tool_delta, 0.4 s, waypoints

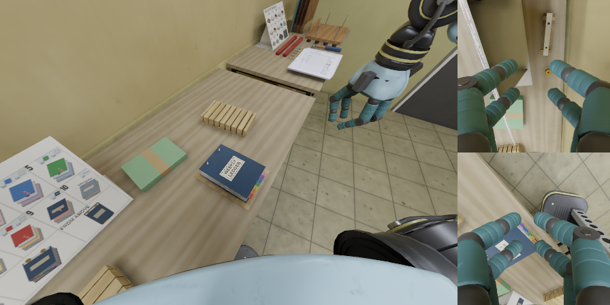R 291 256 289, 0 100 0, 34 0 -94, 12, tips 18 -21 131, 19 8 131, -19 8 131, -19 -21 131. L -662 254 136, 0 100 0, -78 0 63, 33, tips 18 25 131, 19 -25 131, -19 -25 132, -19 25 131. Base. Camera 572, 0 80 59, 100 0 0

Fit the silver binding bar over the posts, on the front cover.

R501501500500500501501i500501500m500500500r500500500 L499499499500499501499i500500500m500499500r500500501 B500523473
